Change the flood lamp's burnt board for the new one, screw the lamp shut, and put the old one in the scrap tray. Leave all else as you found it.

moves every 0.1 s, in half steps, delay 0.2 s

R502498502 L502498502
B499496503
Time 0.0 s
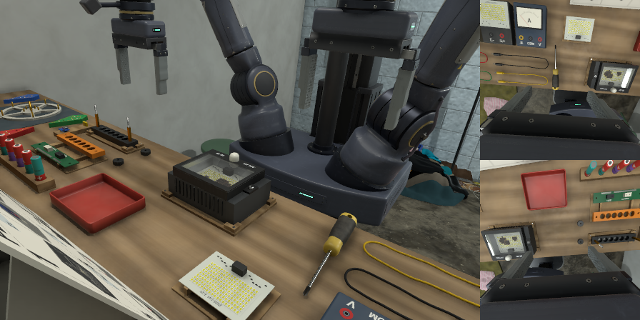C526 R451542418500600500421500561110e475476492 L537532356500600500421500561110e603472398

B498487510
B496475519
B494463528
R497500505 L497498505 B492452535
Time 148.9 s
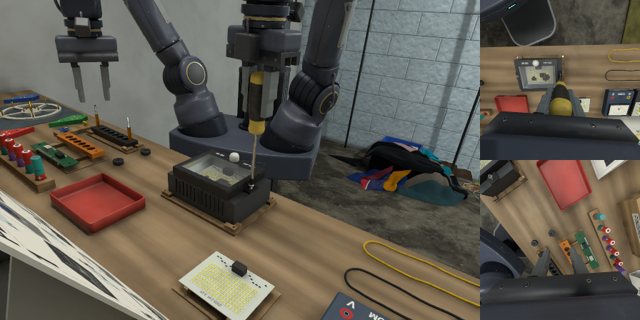C526 R422551424500600499412499453039e418478501 L509540380499600501576501435029e551473445

hold
hold
R520498496500498500500 L502490502
R543498489500494500500 L502472502
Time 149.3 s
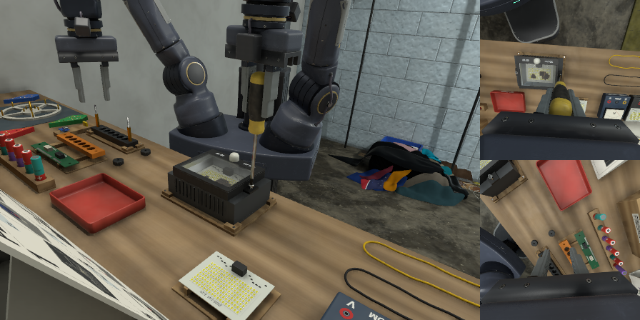C526 R422551424500600499412499453039e418478501 L509540380499600500578501438029e549473446

R569498481500490500500e489508470 L502456502499504504500
R589498476500486500500 L504456499499508513500
R604498471500484500500 L508476492498518527500
R616498467500482500500 L511498485495528542500
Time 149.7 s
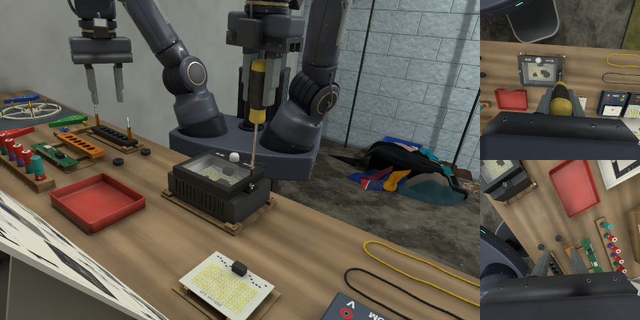C526 R435551420500600499415500447039e416479495 L509533379496600500576503435029e551472447

R619498464500482500500 L517508482495532552500
R619500466500480500500 L517508482494534557500
R617500466500480500500 L517508484494536557500
R616500467500482500500e538524410 L517506486494534555500
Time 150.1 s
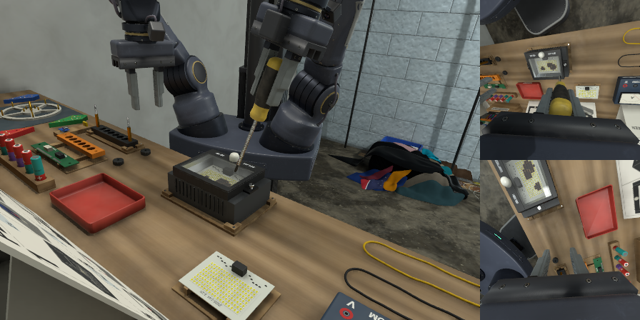C526 R460551412500600499423499436039e419482479 L512534376461592501555524420029e563473448

R617500466500482500500e548526410 L520510489494536557500
R613500465500482498500e558526418 L521514495494532555500
R608504468500482498500e564526427 L525522503491512551500
R598510472500484500500e564526435 L530530508488488550500
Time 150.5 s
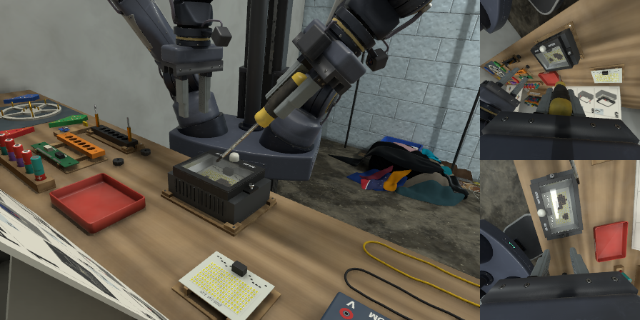C526 R484551405500600500432500427039e430487461 L516536373430570511521535409029e569476442

R570528483498488500500e545524453 L536538515487468544500
R539544491 L539546520489456541500
R514548497500498498500 L540552522489452541500
R502538502 L543554519489452541500
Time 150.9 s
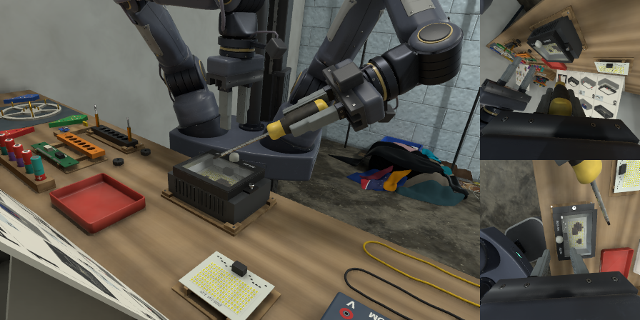C526 R500557401499600500439499421039e440492450 L524545375410543490527535410029e576476447

R497522503 L546556513491450541500
R498506502 L547554500487450536500
L547560480478452513500
L546564459471456488500
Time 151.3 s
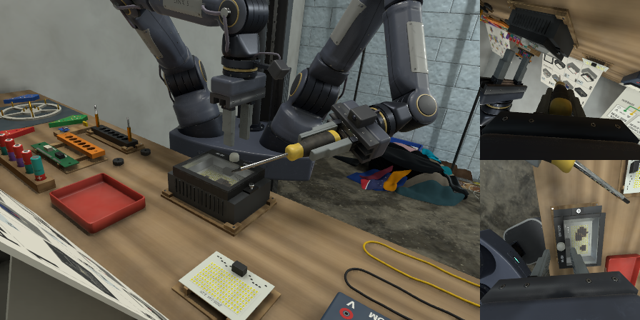C526 R501562401500600500439500421039e440494449 L533557378412514454548538421029e580479441

L543564442467456472500
L539562434468458468500
L530558442476466473500
L523554456481474480500
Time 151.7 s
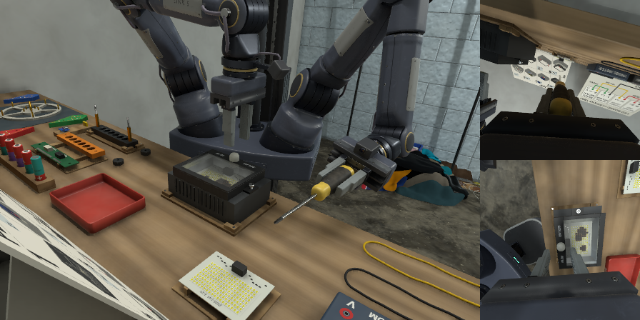C526 R501562401500600500439500421039e440494449 L543571366434512426575513435029e581487428

R498498502 L511550477489486488500e487550441
L503550493
L498540500
L498528502
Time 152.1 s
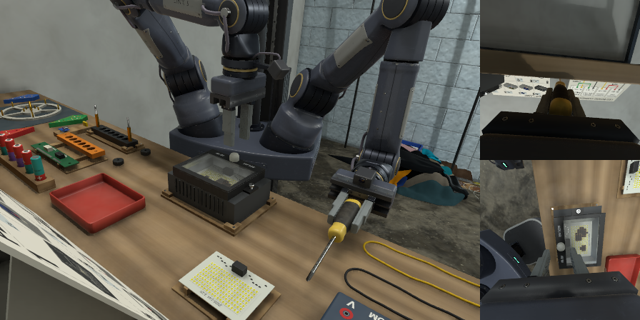C526 R501562401500600500439500421039e440494449 L546583360444512418583500444029e579498416

L498512502
L498502502498500500500
hold
hold
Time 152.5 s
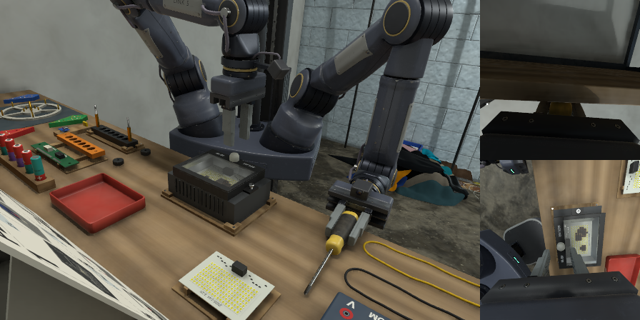C526 R501562401500600500439500421039e440494449 L547587360444510418583500444029e580502412

L498498502500500500500
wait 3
R497512503 L498498502500500500517
R495526503
R495534503
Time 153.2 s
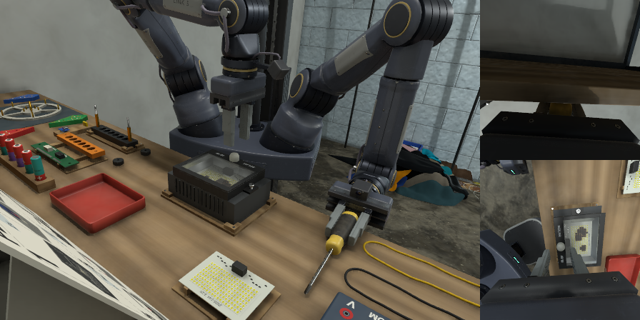C526 R501562401500600500439500421039e440494449 L546587360444510417583500444029e580502412

R497534503
R498532502
R498524502498500500461 L500496502
R498512502 L500486502502500498500
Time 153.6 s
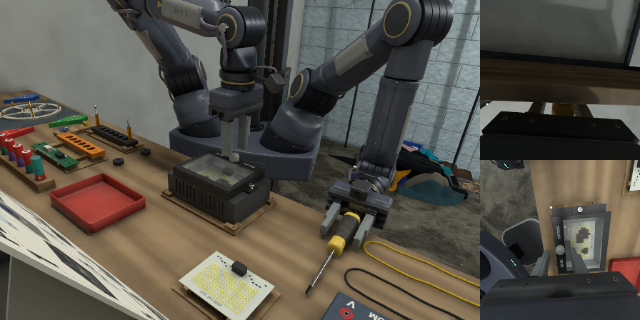C526 R500569401500600500439500421039e439496447 L546587360444510417583500444046e580502412

L498472502
L499458504
L501450504
L501454504
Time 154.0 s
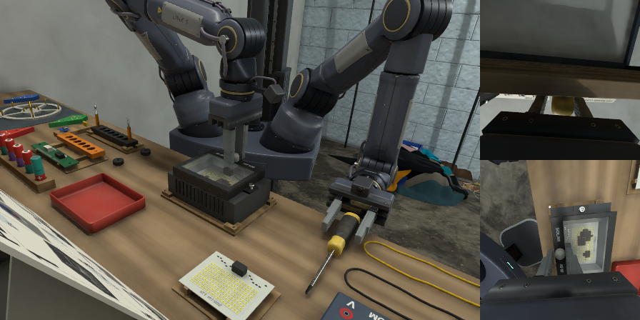C526 R500572401500600499439499421020e439496447 L546583360445511418583500444046e580497417

L499468504
L498482502
hold
hold
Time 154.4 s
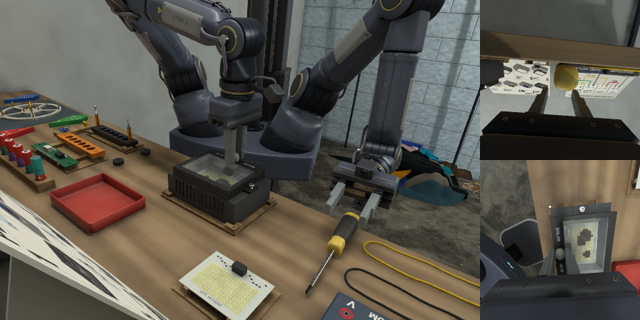C526 R500572401500600499439499421019e439496447 L547575361445511418583500444046e580491423

hold
R498492502
R498486502
hold
hold
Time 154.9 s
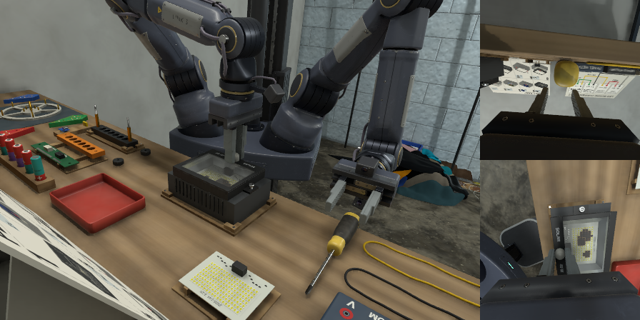C526 R500571401500600499439499421019e439496447 L547575361445511418583500444046e580491423

hold
hold
R498480502
R498464500
R494462493
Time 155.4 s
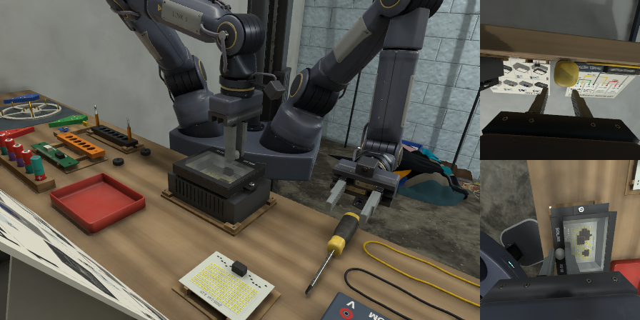C526 R500570401500600500439499421019e439495448 L547575361445511418583500444046e580491423

R486470481
R469484460
R452494439
R442500423e493536469
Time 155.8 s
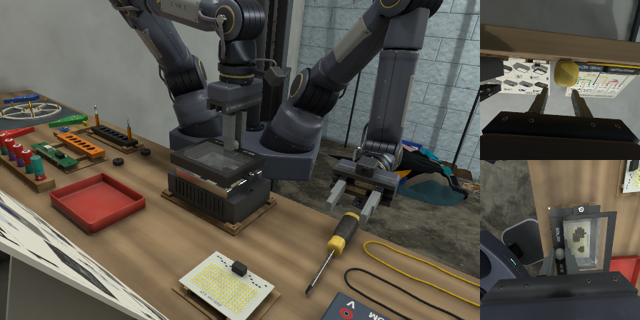C526 R498563397500600499439500421019e439495448 L547575361445511418583500444046e580491423

R438498413
R435500410
R438502413
R447514428500502502500
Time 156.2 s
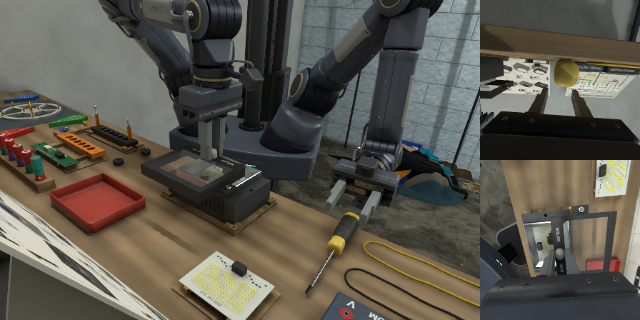C526 R486563380500600500439500421019e439503441 L547575361445511418583500444046e580491423

R462532449
R479554472
R491570488
R498572498
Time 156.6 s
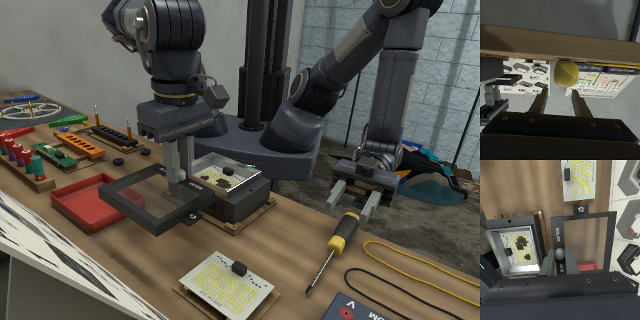C526 R476568366500600501438500421019e442511435 L547575361445511418583500444046e580491423

R500564502e486528491
R498548502
R498530502 L498498502
R498514502
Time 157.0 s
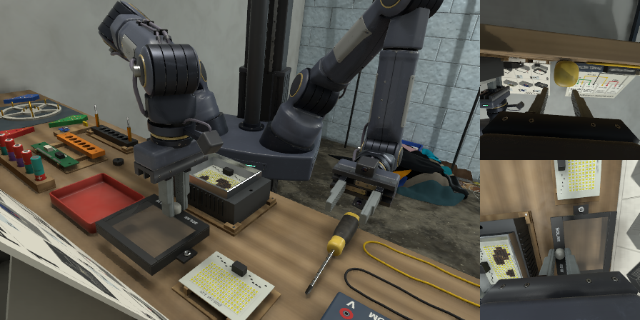C526 R476583365499600501438500421019e439517433 L547575361445511418583500444046e580491423

hold
hold
R500500502500500500514
hold
hold
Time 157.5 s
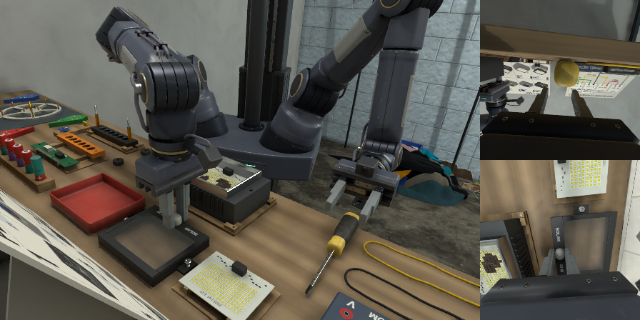C526 R476586365499600500438500421019e439517433 L547575361445511418583500444046e580491423

hold
hold
hold
R499490504
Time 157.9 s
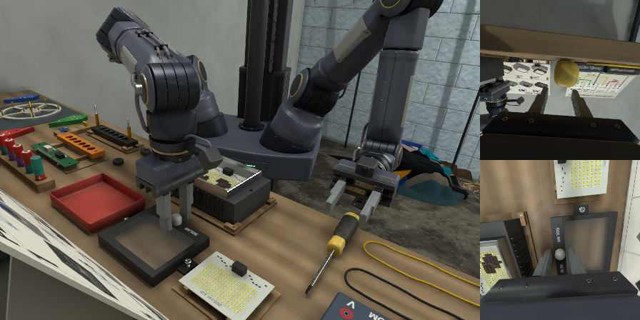C526 R476586365499600500438500421033e439517433 L547575361445511418583500444046e580491423

R499472504
R498448502
R497428503
R499420504
R504420507
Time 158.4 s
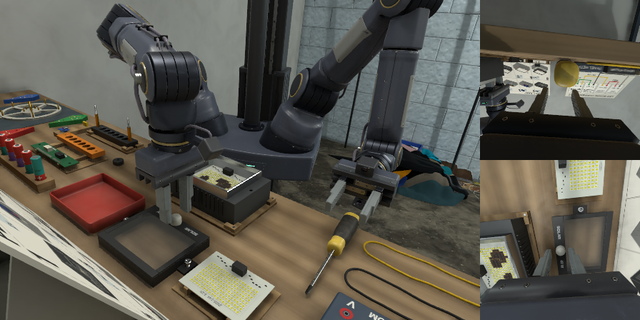C526 R476579365499600500438500421033e441513434 L547575361445511418583500444046e580491423

R513434522500500500503
R528454543
R543474566500498500495e482464529
R556486586e479460533
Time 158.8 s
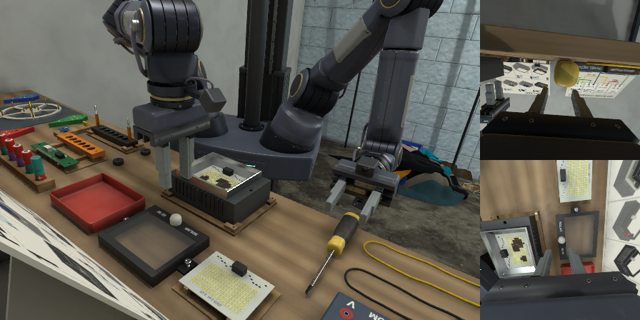C526 R478564368499600500438500421033e442507438 L547575361445511418583500444046e580491423

R562496595500500498492e483460536
R566500598500500498500e493462534
R563502591500500498489e500470527
R554500580
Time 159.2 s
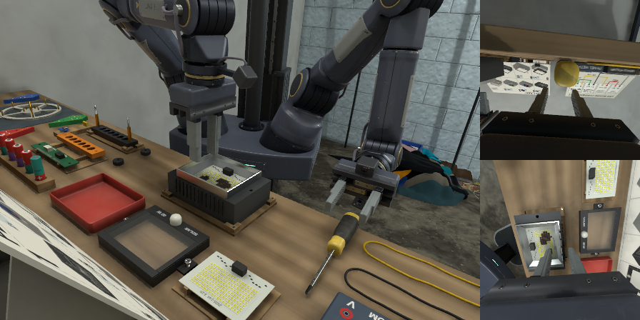C526 R490562386500600499439499421033e439498445 L547575361445511418583500444046e580491423

R540506563
R522514536
R507518515
hold
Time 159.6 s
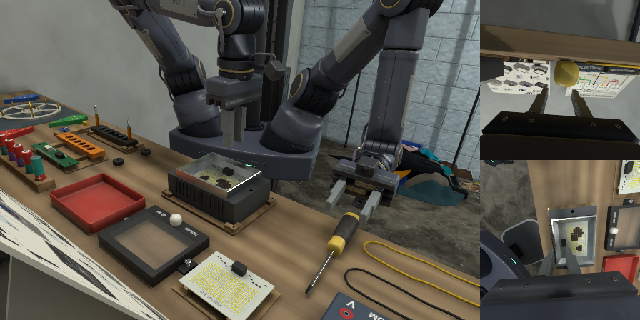C526 R500563401500600499439499421022e439493449 L547575361445511418583500444046e580491423

hold
hold
hold
hold
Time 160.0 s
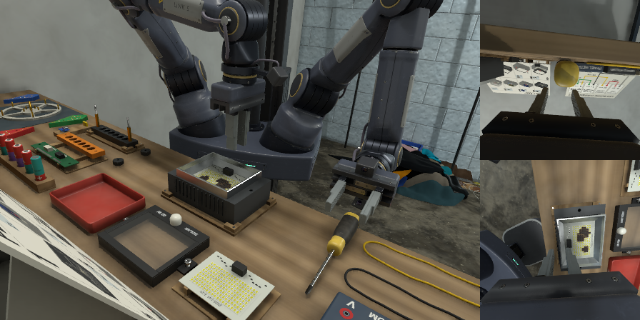C526 R501565401500600499439500421022e439494449 L547575361445511418583500444046e580491423

R498512502500498500500
R499526504
R499534504
R499532504
R499528504
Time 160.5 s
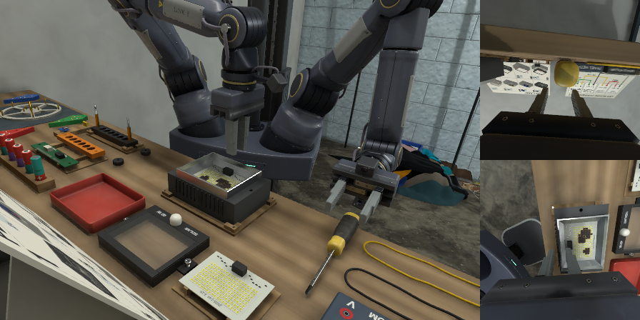C526 R501570402500600500440500420022e439495448 L547575361445511418583500444046e580491423

R499524504
R499512504500498500500
hold
hold
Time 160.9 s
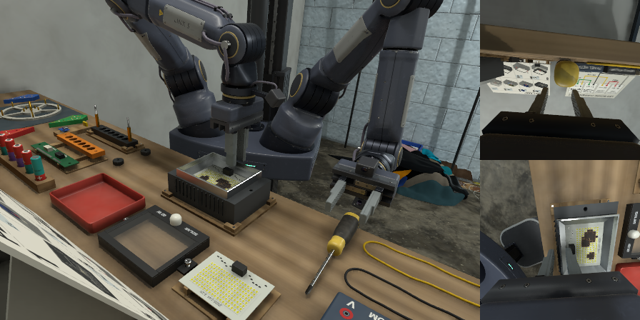C526 R501575402500600500440500420022e439496446 L547575361445511418583500444046e580491423

R500498502500500500478
hold
hold
hold
hold
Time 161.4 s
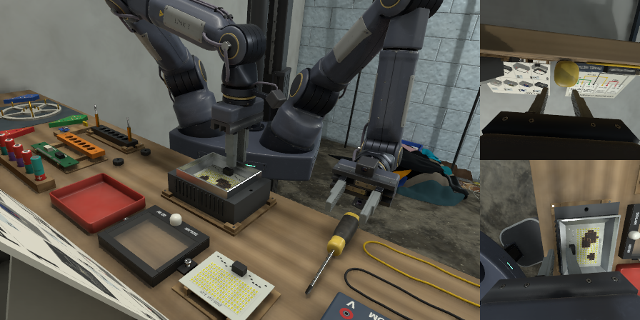C526 R501575402500600500440500420012e439496446 L547575361445511418583500444046e580491423

hold
R498496502
R498486502
R498474502
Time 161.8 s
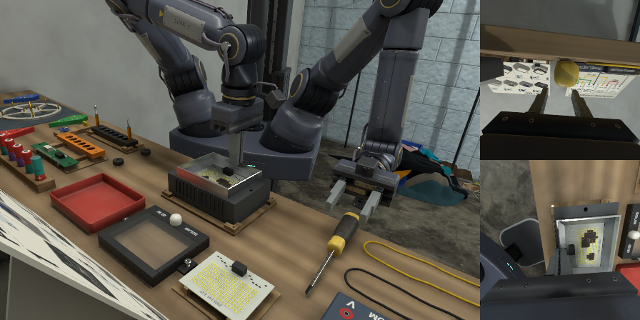C526 R501575402500600500440500420002e439496446 L547575361445511418583500444046e580491423

R498470502
R498474502
R498484502
hold
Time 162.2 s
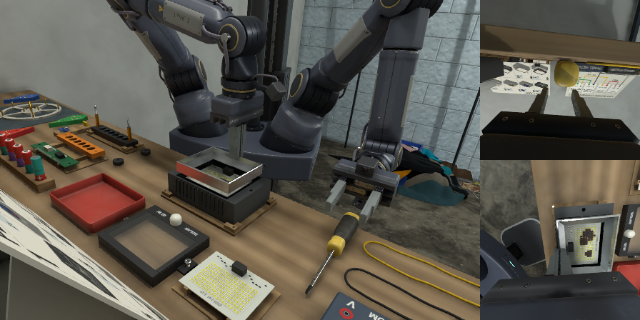C526 R501570402500600500440500420002e439495448 L547575361445511418583500444046e580491423

R498498502
hold
R497498505
R485498516 L493494506495506497500
R467498528e468492521 L488490509488516492503
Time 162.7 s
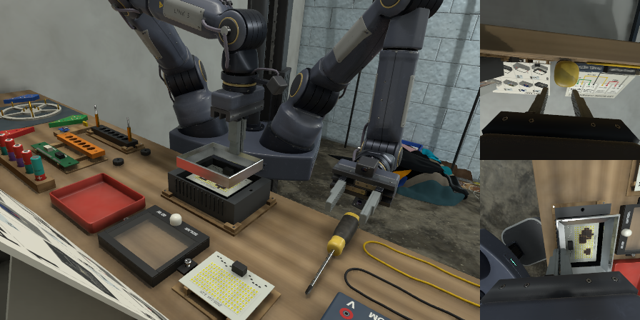C526 R501569402500600500440500420002e439494448 L547575361445511418583500444046e580491423

R445498547500502500500e449484540 L482486512481526488500
R428500563 L474484514476536483496
R416498574 L469478517469544480500
R409498579 L466478522466548477492
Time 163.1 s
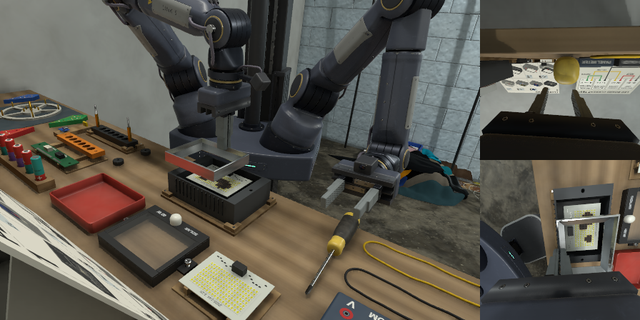C526 R490569411500600500439500420002e430490457 L543572362431507428571485431048e580492422

R407502580502502502500 L466478524464552475500
R416510576 L467478526464552475491
R439530556e472490557 L469480525464552475500
R463550535 L469480525464552475500
